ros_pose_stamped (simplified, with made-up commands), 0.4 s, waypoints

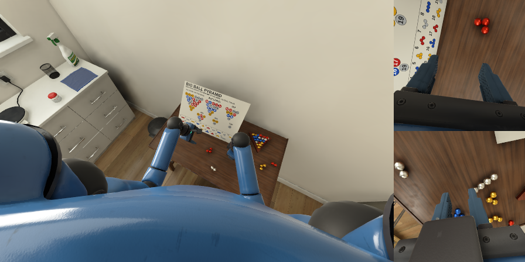R 391 -157 107, 5 -7 -100, 84 -54 8, 30. L 472 72 119, 21 -42 -88, -92 22 -32, 68. Base. Head 9 62. Camera 93 10 903, 47 7 -88, 15 -99 0
right_pose: {position: {x: 0.3908, y: -0.1572, z: 0.1073}, orientation: {x: 0.878, y: 0.476, z: 0.004, w: 0.044}}
right_gripper: {position: 0.0303}
left_pose: {position: {x: 0.4718, y: 0.0719, z: 0.1191}, orientation: {x: 0.576, y: -0.781, z: 0.237, w: 0.040}}
left_gripper: {position: 0.0680}
base: {forward: 0.0000, left: 0.0000, turn_left: 0.000}
head: {pan: 0.150, tilt: 1.078}

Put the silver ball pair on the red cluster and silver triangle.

right_pose: {position: {x: 0.3235, y: -0.0599, z: 0.0506}, orientation: {x: 0.874, y: 0.485, z: -0.036, w: 0.009}}
left_pose: {position: {x: 0.4722, y: 0.0719, z: 0.1189}, orientation: {x: 0.576, y: -0.781, z: 0.237, w: 0.040}}
base: {forward: -0.0001, left: 0.0000, turn_left: 0.000}
